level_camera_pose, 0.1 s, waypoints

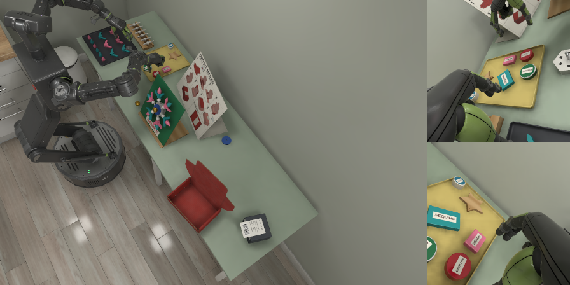R -213 1472 1301, 12 99 12, 70 -17 70, 82, tips 15 -2 125, 23 95 126, 6 95 125, -10 40 66, -21 39 60. L -435 1451 1493, 18 98 -6, -93 19 32, 84, tips 15 1 126, 23 -97 127, 6 -99 126, -10 -40 66, -21 -39 59. Base. Camera 2444, 9 88 47, 100 -10 0
R447868575512599512570483570082t500500500i500500500m500500500r500500500l500500500 L391863623518598494407519532084t500500500i500500500m500500500r500500500l500500500 B500500500

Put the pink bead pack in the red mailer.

R452873582510599510572485568074t500508501i500497501m500497500r500500499l500500498 L395864623510599496414511550085t500501499i500497499m501503500r500500501l500500501
